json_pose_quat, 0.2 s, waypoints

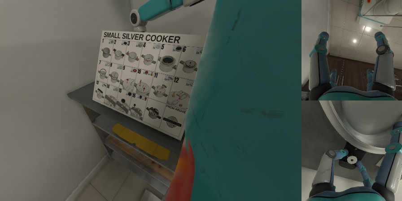R 493 -605 92, 0 -1 -100, 36 93 -1, 31, tips 0 -21 123, 98 0 106, 0 23 122, -93 0 111. L 299 298 168, 0 0 -100, -50 -87 0, 126, tips 0 73 123, 73 0 123, 0 -73 123, -73 0 123. Base. Head -60 38. Camera 119 -75 292, 39 -68 -62, -87 -50 0
{"right": {"position": [0.493, -0.605, 0.092], "rotation": [0.003, 0.184, 0.983, -0.004], "gripper": 0.031, "thumb": [0.000, -0.021, 0.123], "index": [0.098, 0.000, 0.106], "middle": [0.000, 0.023, 0.122], "ring": [-0.093, 0.000, 0.111]}, "left": {"position": [0.299, 0.298, 0.168], "rotation": [0.001, -0.966, 0.258, 0.000], "gripper": 0.126, "thumb": [0.000, 0.073, 0.123], "index": [0.073, 0.000, 0.123], "middle": [0.000, -0.073, 0.123], "ring": [-0.073, 0.000, 0.123]}, "base": [0.000, 0.000, 0.000], "head": [-1.046, 0.662]}

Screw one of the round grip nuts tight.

{"right": {"position": [0.494, -0.605, 0.093], "rotation": [0.003, 0.167, 0.986, -0.004], "gripper": 0.032, "thumb": [0.000, -0.024, 0.121], "index": [0.099, 0.000, 0.106], "middle": [0.000, 0.024, 0.123], "ring": [-0.097, 0.000, 0.108]}, "left": {"position": [0.300, 0.297, 0.168]}, "head": [-1.044, 0.663]}
